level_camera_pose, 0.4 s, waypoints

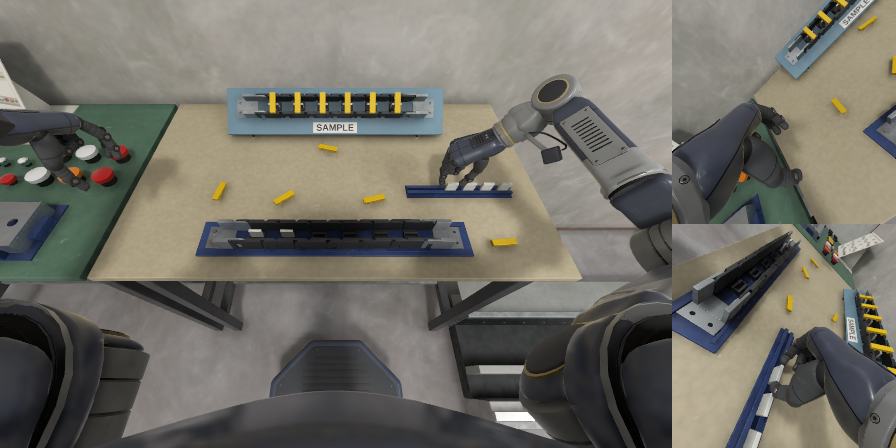R 292 482 422, 0 100 0, -100 0 0, 19, tips 15 23 124, 15 70 125, 7 44 74, -10 40 66, -21 39 59. L -435 338 331, 0 100 0, -18 0 -98, 64, tips 15 -7 125, 24 -86 126, 6 -86 126, -10 -40 66, -21 -40 59. Base. Head 0 58. Camera 1371, 0 85 53, 100 0 0
R573621355500600500400500500019t500500500i500500500m500500500r500500500l500500500 L391585333500600500482500402064t500500500i500500500m500500500r500500500l500500500 B500500500 E500500

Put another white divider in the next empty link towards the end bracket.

R572621356500600500400500500011t500504500i500494500r500500499 E499499
